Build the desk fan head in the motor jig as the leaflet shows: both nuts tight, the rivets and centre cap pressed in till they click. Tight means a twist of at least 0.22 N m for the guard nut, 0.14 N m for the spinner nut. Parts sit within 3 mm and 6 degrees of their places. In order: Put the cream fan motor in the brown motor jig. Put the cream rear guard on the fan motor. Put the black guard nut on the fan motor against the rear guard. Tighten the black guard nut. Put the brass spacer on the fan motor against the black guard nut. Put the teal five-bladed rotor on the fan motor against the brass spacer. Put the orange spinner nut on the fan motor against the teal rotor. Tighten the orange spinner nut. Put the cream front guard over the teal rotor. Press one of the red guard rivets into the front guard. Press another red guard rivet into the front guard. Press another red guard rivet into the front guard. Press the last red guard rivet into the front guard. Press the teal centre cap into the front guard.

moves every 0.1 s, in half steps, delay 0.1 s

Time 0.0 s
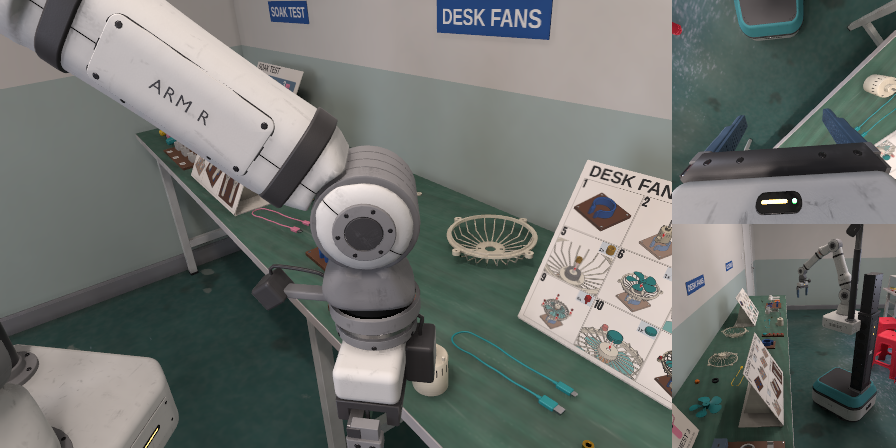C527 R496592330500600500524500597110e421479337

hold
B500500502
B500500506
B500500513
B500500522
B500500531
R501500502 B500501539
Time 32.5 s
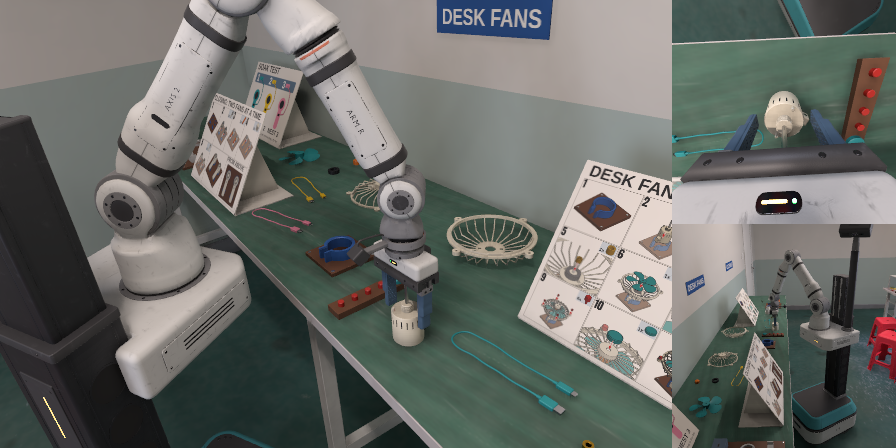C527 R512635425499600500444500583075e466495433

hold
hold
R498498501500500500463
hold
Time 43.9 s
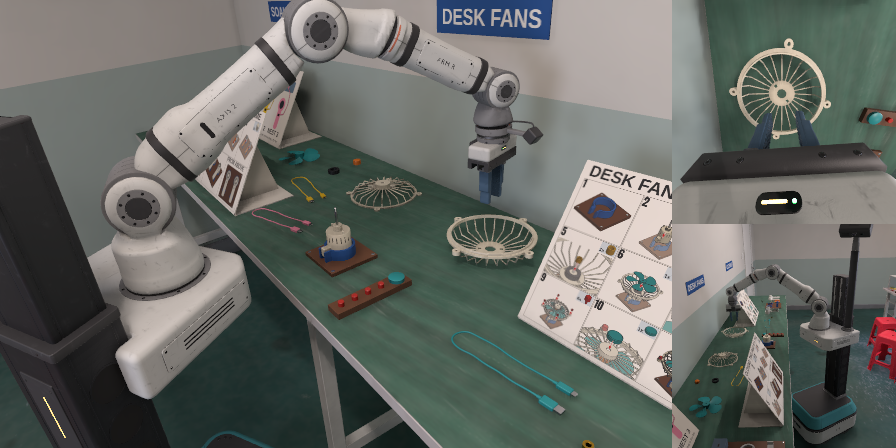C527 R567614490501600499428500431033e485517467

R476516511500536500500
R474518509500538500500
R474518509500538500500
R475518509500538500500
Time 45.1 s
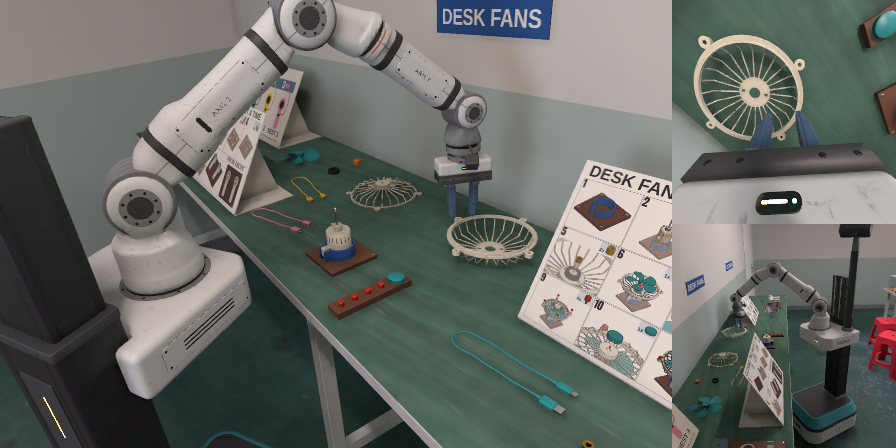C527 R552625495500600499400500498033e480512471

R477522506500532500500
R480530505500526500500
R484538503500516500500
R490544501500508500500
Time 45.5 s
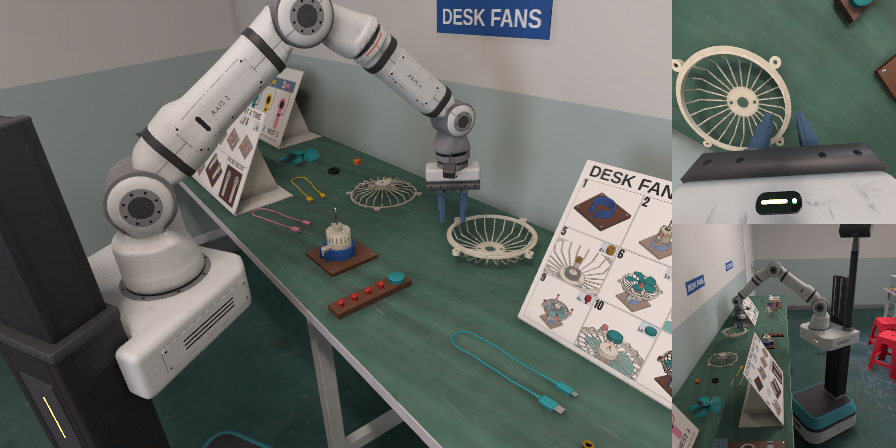C527 R547629496500600499402500521033e479512472

R496550499
R499552496
R499534498
R499514498
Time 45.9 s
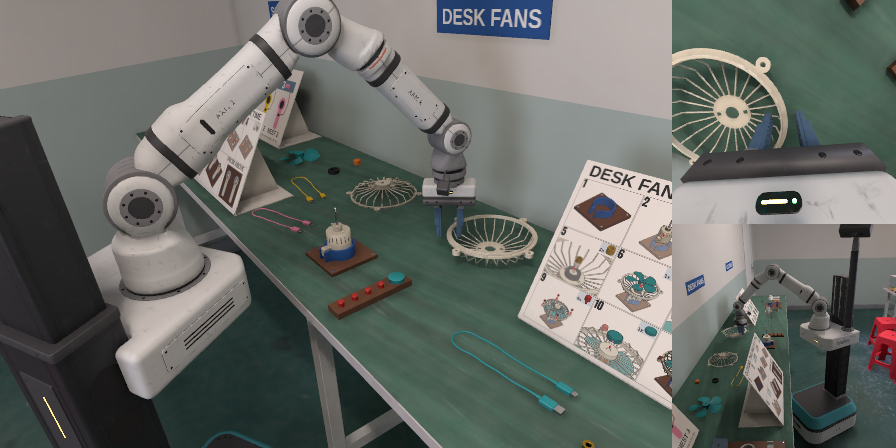C527 R546639497500600499403500524033e482517473

R500500500
R500500500500500500467
hold
hold
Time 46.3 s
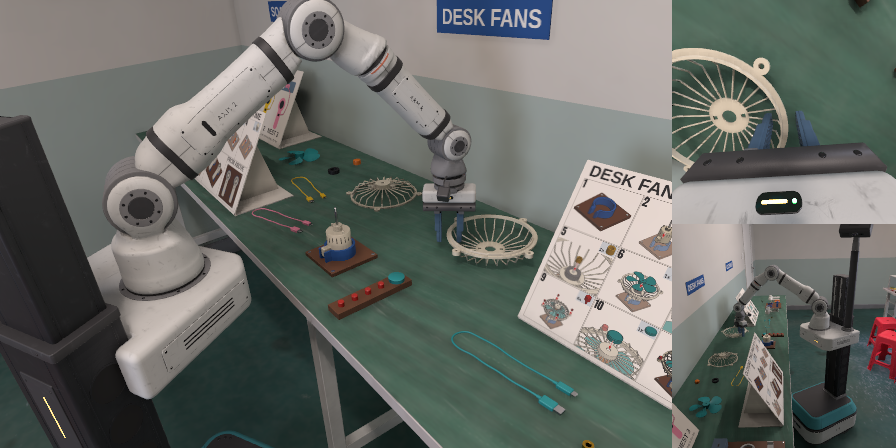C527 R546641496500600499403500524031e483518474

hold
hold
hold
hold
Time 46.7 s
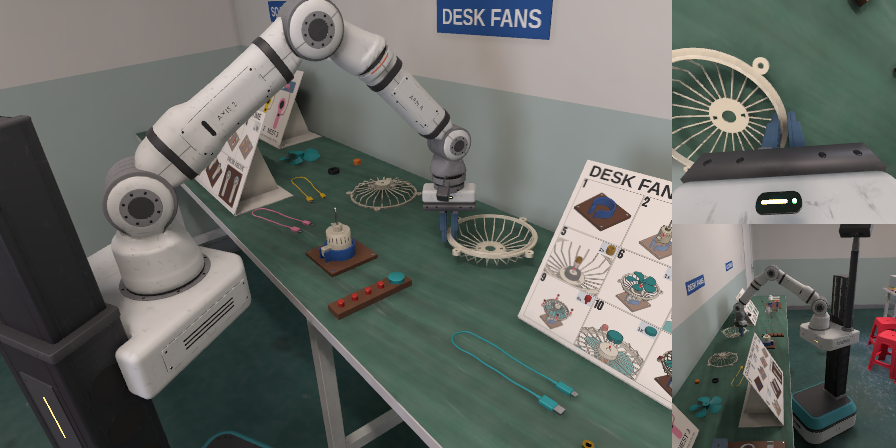C527 R546641497500600499403500524009e483518474

hold
R492468501500504500500
R479436505500508500500
R450418516502516499500
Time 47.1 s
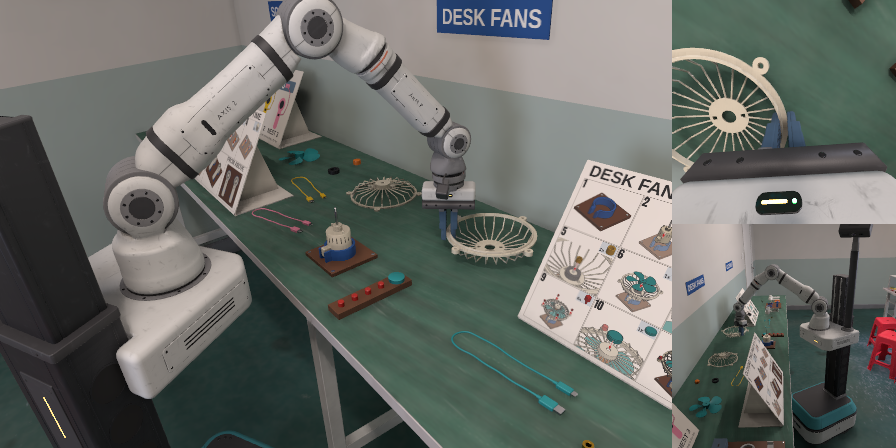C527 R545637497500600499403500526009e482517473

R425426522500524500500
R411434530500530500500
R405440532500532500500
R397448532501532502500
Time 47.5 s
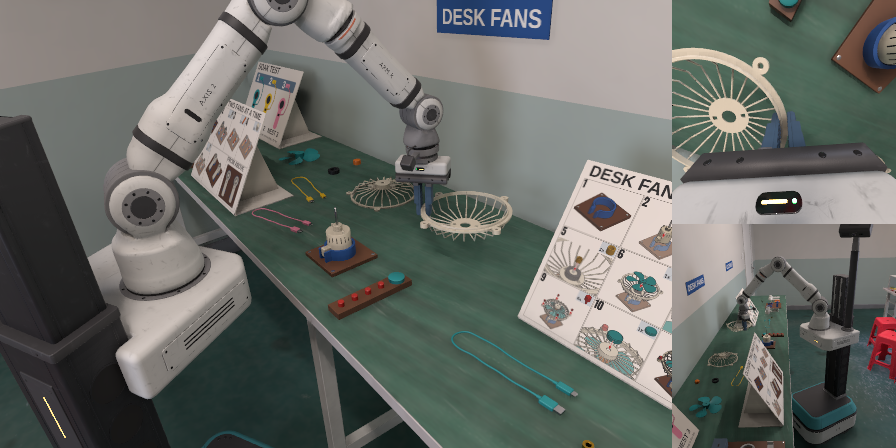C527 R530623501500600500409501542009e470502473

R391456532501532502500
R391458532501532502500
R392458532500532500500
R394458531498532501500
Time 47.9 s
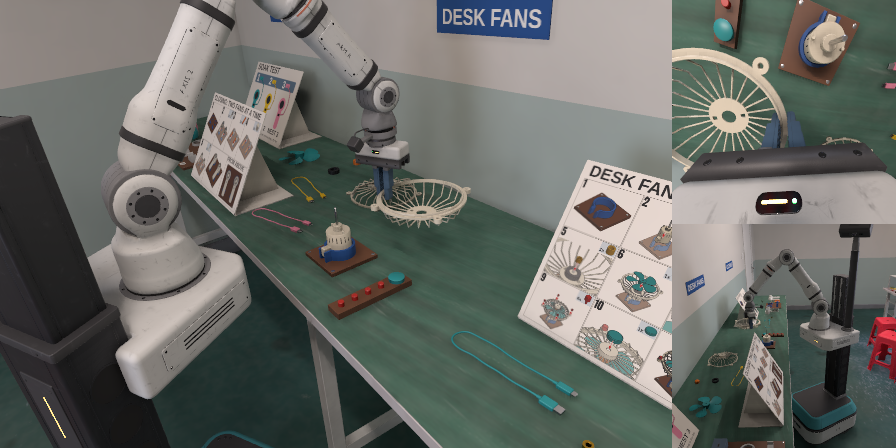C527 R509614508500600500421500561009e454491474

R393460534499532503500
R389462533501530502500
R388464531501530502500
R394468529500530500500
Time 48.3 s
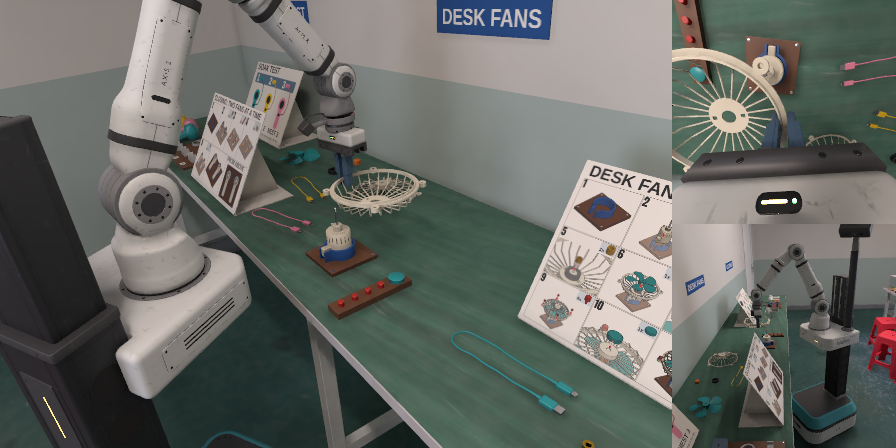C527 R487606514500600500436500576009e439483472

R408478528500526500500
R439502520501516502500
R472524510501508502500
R495524504
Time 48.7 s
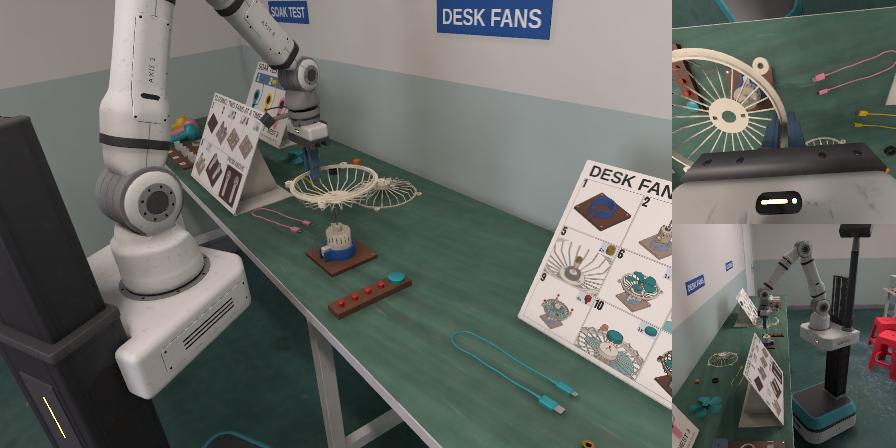C527 R471604519500600500448500585009e427479470

R501512502
hold
hold
hold
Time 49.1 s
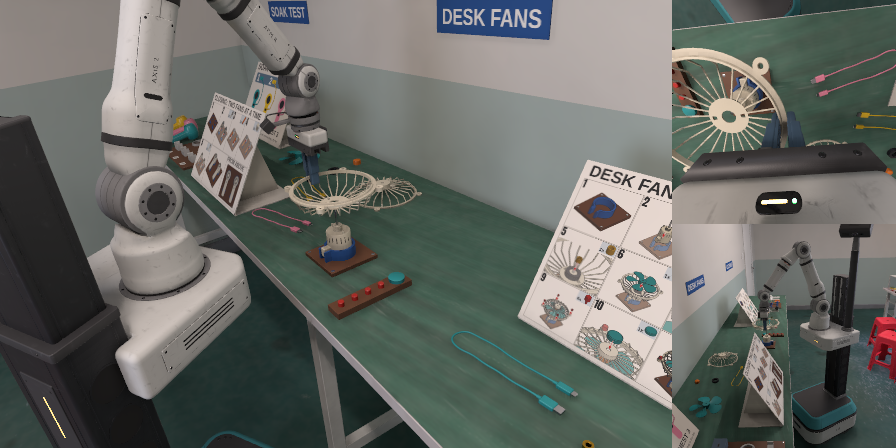C527 R471606519500600500449500586009e429479472

R498514501
R496528499498498501500
R497540497
R501540496
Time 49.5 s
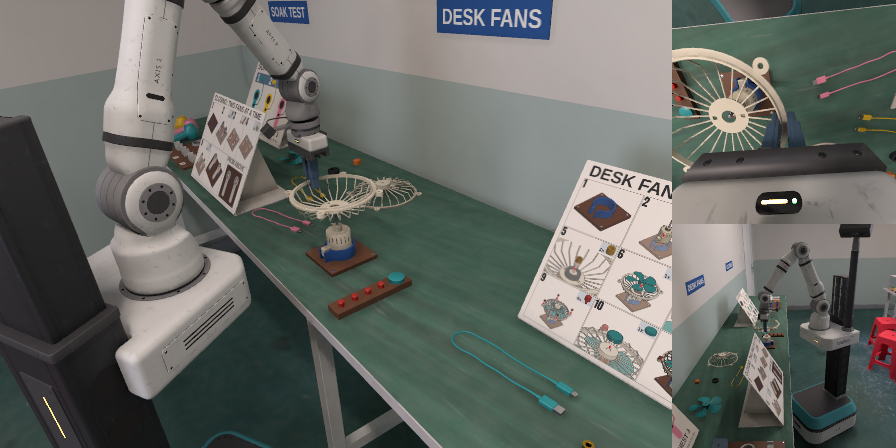C527 R471610519499600499448500585009e430480473

R503538497
R502536499
R503524501
R500510500
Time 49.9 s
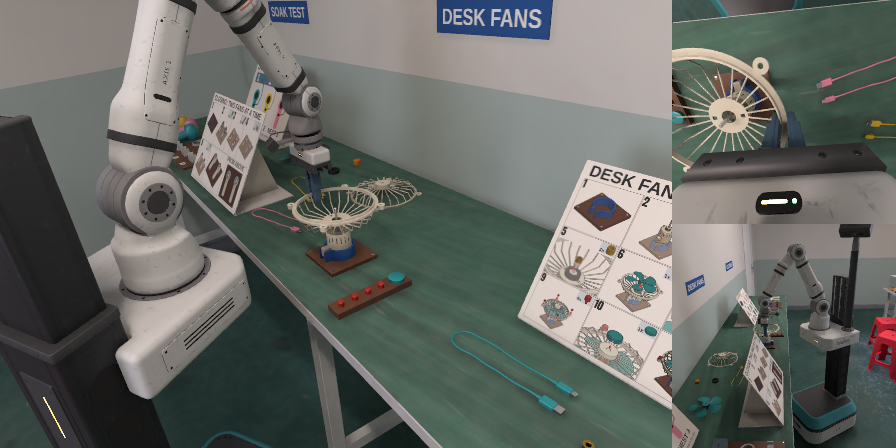C527 R471618519499600499448500585009e434483478

R500500500
hold
hold
R498500501
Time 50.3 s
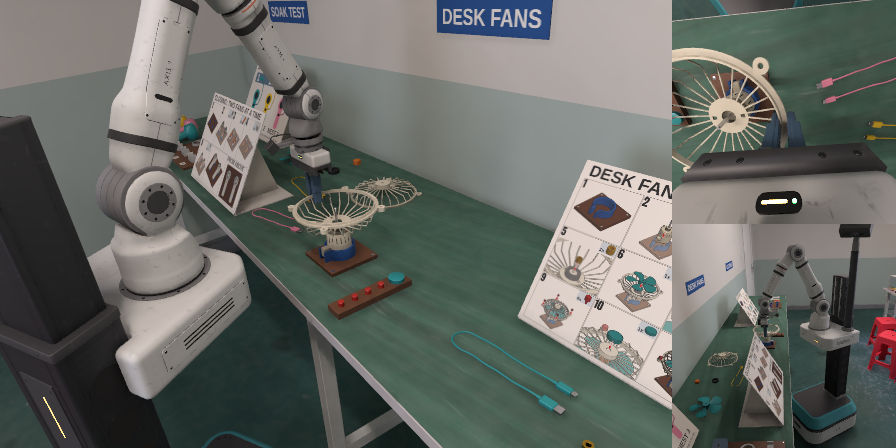C527 R471618519499600499448500585009e435484479

R496500501
R494500502499500498500
R496502501
R496502501
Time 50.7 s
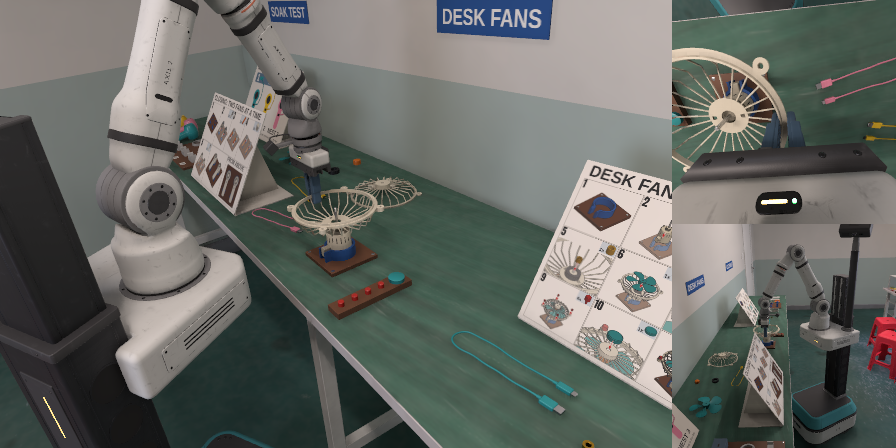C527 R471618519500600499448501585009e435484479

R498504501
R500506500
R502506499
R502506499
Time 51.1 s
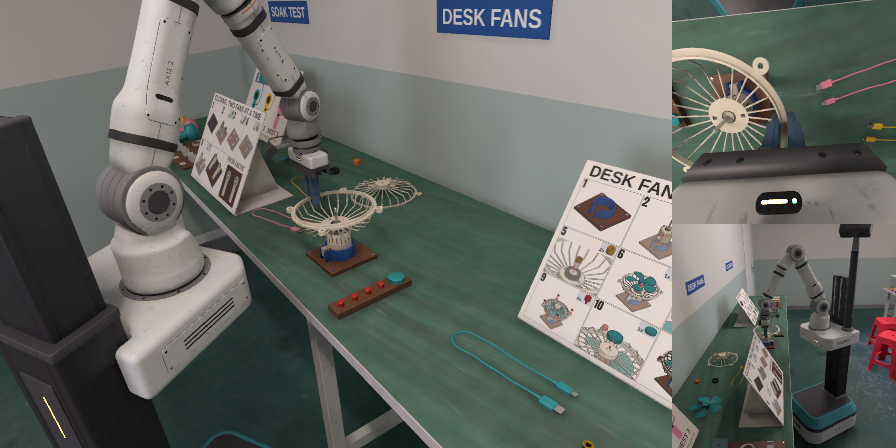C527 R470619519500600499448501585009e435484480

R500506500
R498508501
R498510501
R500510500
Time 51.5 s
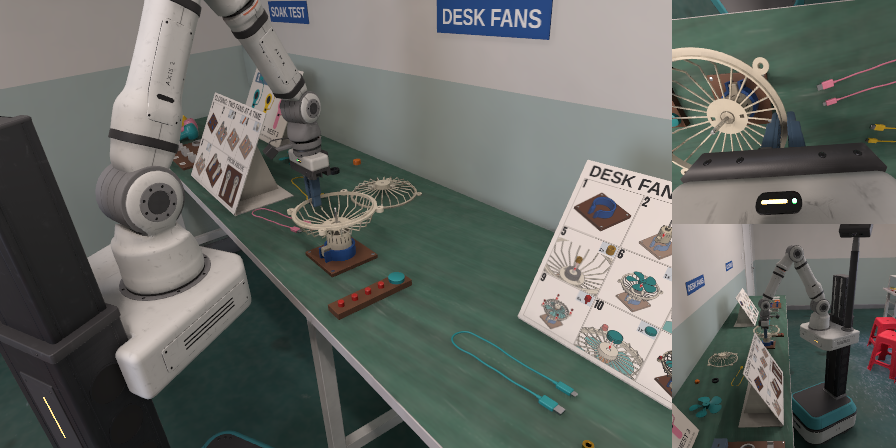C527 R470621519501600499448501585009e436485481

R499510498
R499508498
hold
hold
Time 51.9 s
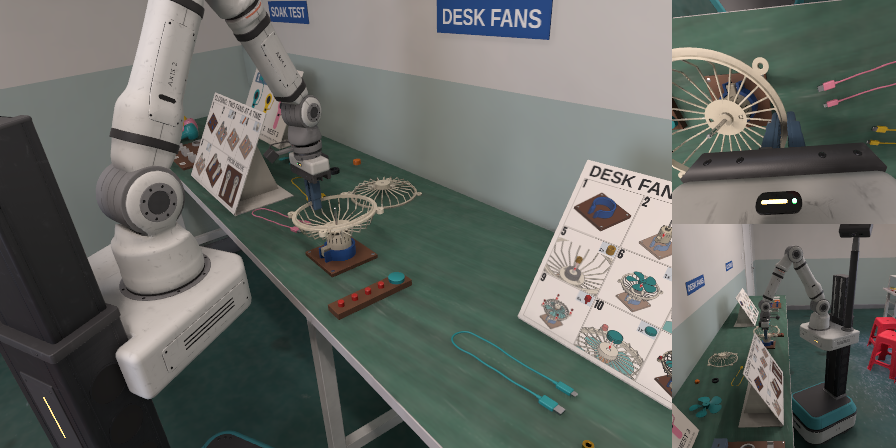C527 R470623519500600499448501585009e437485482

hold
R500500500500502500518
hold
hold
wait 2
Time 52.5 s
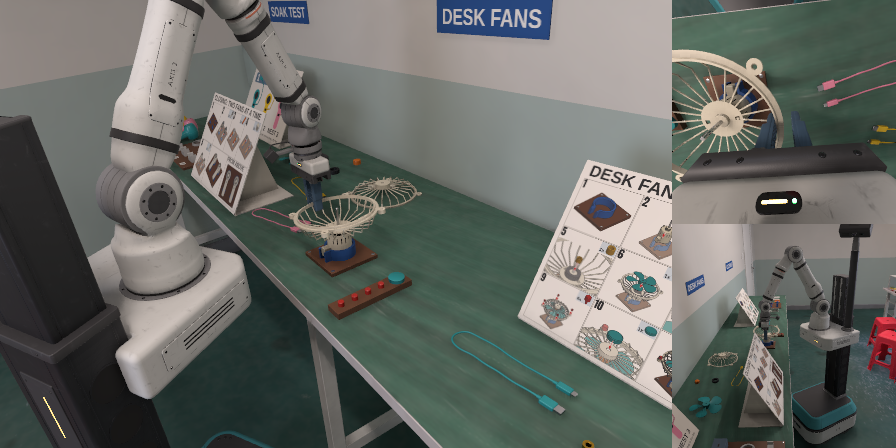C527 R470623519500600500448501586024e437486482

hold
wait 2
R501498496500500500492
R501496496
R501492497
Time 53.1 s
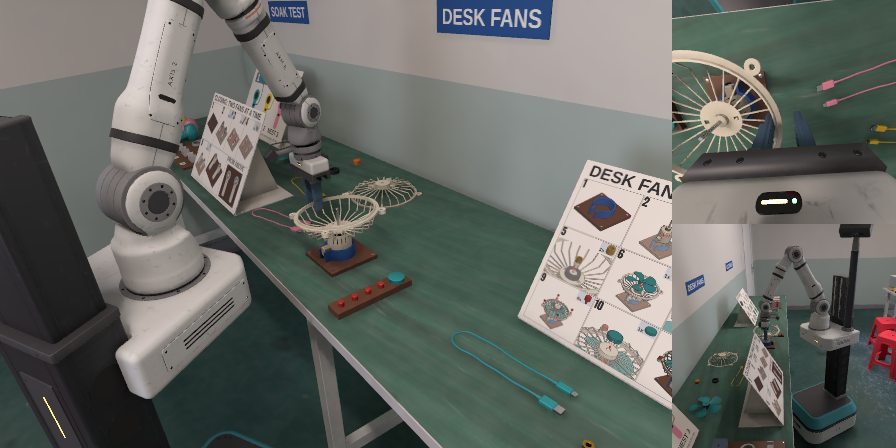C527 R470623519500600500448500586026e437485482

R500490500
R500488500
R500490500
hold
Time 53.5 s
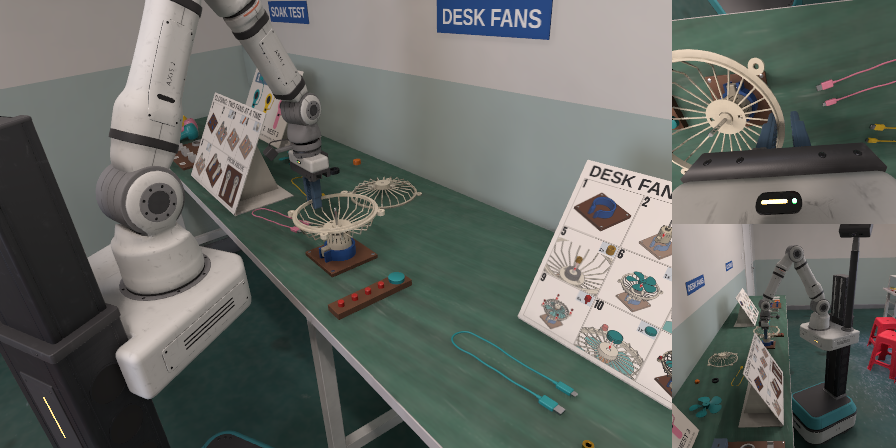C527 R470621519500600500448500586018e436485480

R500496500
R500498500
hold
hold
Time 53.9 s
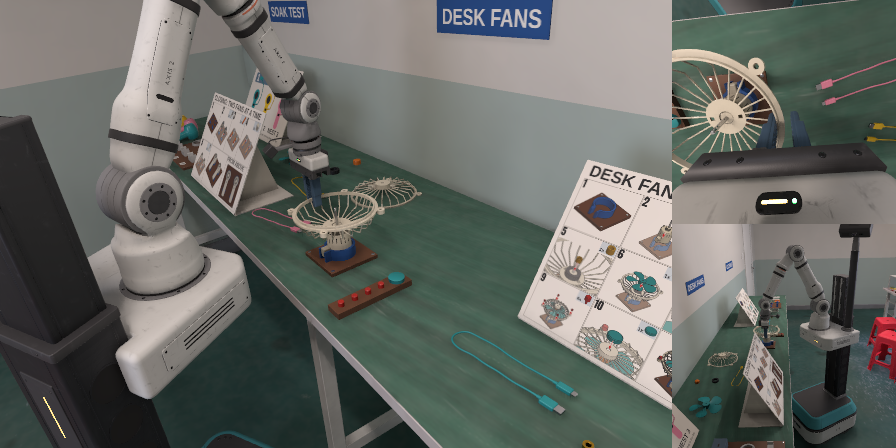C527 R470620519500600500448500586018e435484480

hold
R502502499
R503506501
R503508501
R500508500
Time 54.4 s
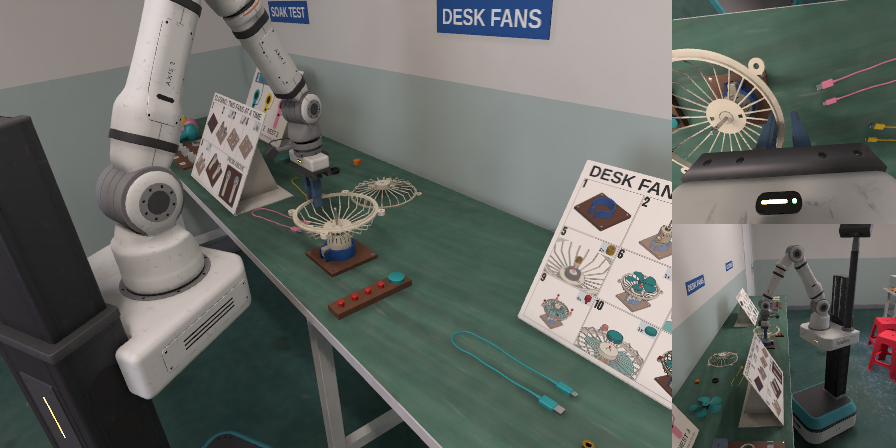C527 R471621519500600500448500586018e436485480

R502506499
R500506500
R499504503
R496504501
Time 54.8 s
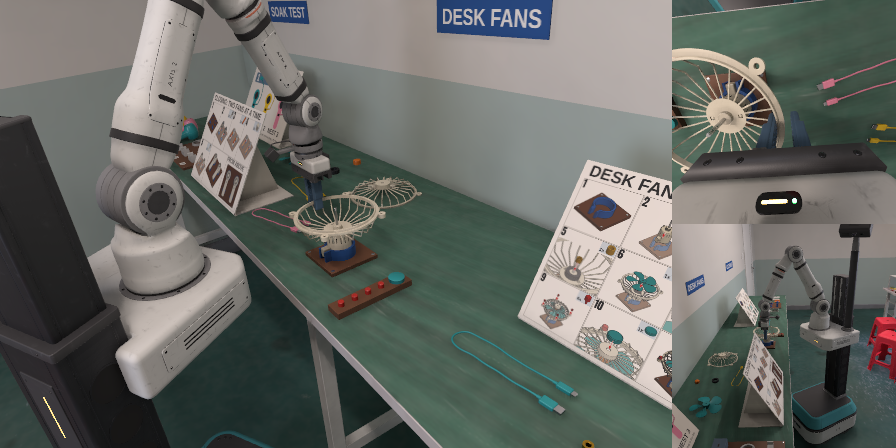C527 R471622519500600500448500586018e437485481

R497502499
R499502498
R501502497
R501504497
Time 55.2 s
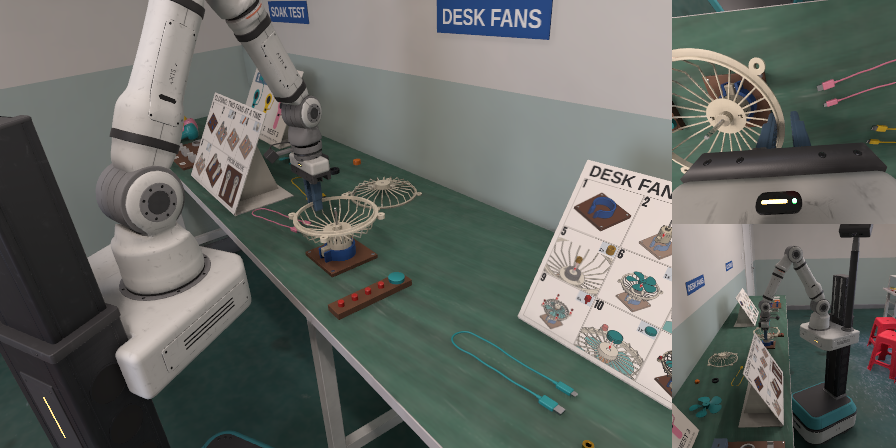C527 R470623519500600500448500586018e437486482

R500504500
R501504502
hold
hold
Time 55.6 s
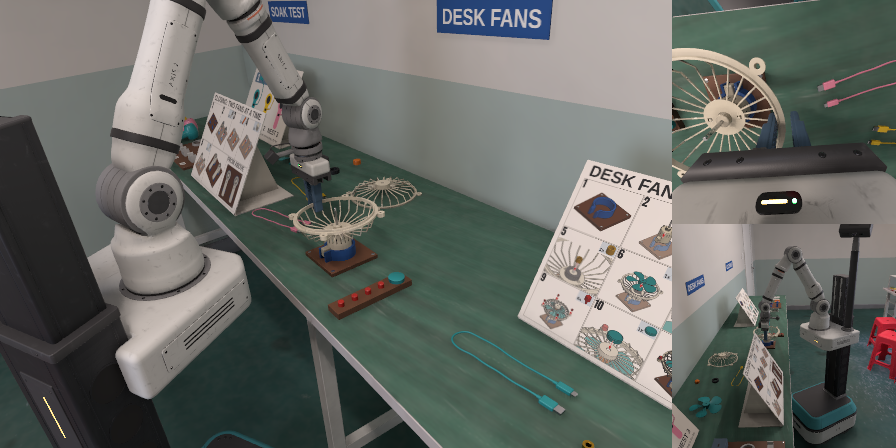C527 R471624519500600500448500586018e438486482

hold
R500498500500500500505
R499496498
R501496497500500500509
R504496492
